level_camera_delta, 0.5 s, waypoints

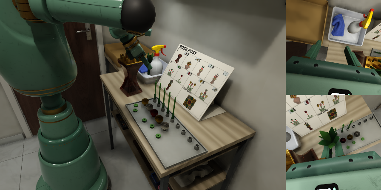R 31 329 768, 57 82 9, 19 -2 -98, 11. L -118 232 1295, 34 93 16, 42 0 -91, 70. Base. Camera 1393, 1 53 84, 100 -1 0

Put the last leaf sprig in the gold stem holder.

R413451611500467500490 L500500500 B500500500
